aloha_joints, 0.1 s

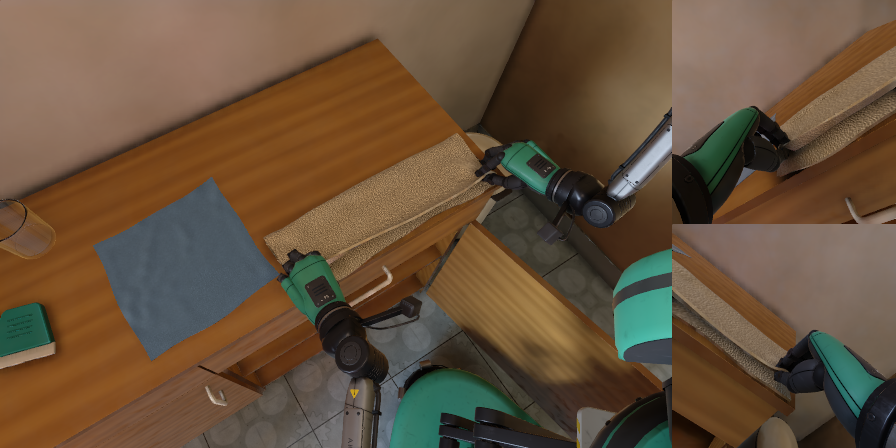R joints 19 119 -100 132 125 73 -13, 203 -538 820, 42 -28 -86, 69 -51 50, 0, tips 16 41 125, 21 53 126, 2 51 125, -12 47 121, -28 49 109. L joints 66 0 -92 80 -3 -39 71, 482 -270 820, 35 -35 -87, -60 62 -50, 0, tips 10 -44 122, 19 -55 126, 2 -58 126, -12 -49 122, -28 -50 110. Torso joints 232. Camera 372 -41 1518, 11 -42 -90, -97 -24 -1
[1.145, 0.002, -1.607, 1.402, -0.058, -0.684, 1.244, 0.00, 0.010, -0.044, 0.122, 0.019, -0.055, 0.126, 0.002, -0.058, 0.126, -0.012, -0.049, 0.122, -0.028, -0.050, 0.110, 0.338, 2.072, -1.750, 2.305, 2.187, 1.272, -0.218, 0.00, 0.016, 0.041, 0.125, 0.021, 0.053, 0.126, 0.002, 0.051, 0.125, -0.012, 0.047, 0.121, -0.028, 0.049, 0.109, 0.232]

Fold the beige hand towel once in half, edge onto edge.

[1.136, 0.025, -1.609, 1.439, -0.065, -0.703, 1.244, 0.00, 0.019, -0.069, 0.109, 0.020, -0.037, 0.117, 0.005, -0.046, 0.121, -0.012, -0.049, 0.122, -0.027, -0.050, 0.110, 0.334, 2.068, -1.763, 2.312, 2.179, 1.286, -0.218, 0.00, 0.019, 0.074, 0.107, 0.019, 0.031, 0.117, 0.004, 0.041, 0.120, -0.012, 0.047, 0.121, -0.028, 0.049, 0.109, 0.232]
